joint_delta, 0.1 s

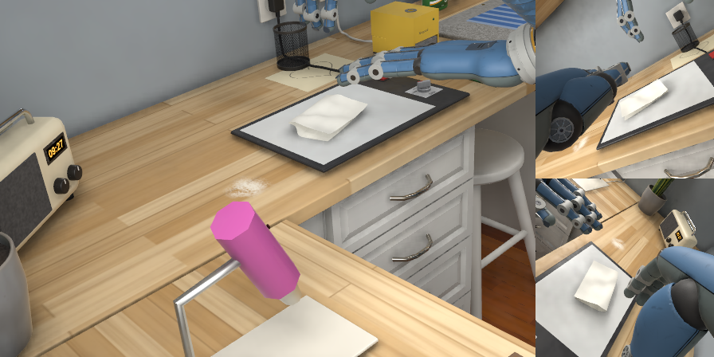R joints 150 21 -20 104 -136 41 61, 622 -461 952, 0 -7 -100, 58 82 -5, 140, tips 26 -8 198, 37 158 200, 7 158 200, -22 159 194. L joints 103 2 51 132 12 84 -53, 496 -126 823, 36 -18 -92, -80 45 -40, 46, tips 93 -165 119, 47 -229 154, 8 -245 162, -31 -231 155. Torso joints 210. Camera 619 1021 1368, 13 -87 -47, -99 -8 -11

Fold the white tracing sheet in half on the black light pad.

R505492493497497512508513t501491498i500504500m500510500r500509500 L518516502512507489497500t499500500i500500500r500500500
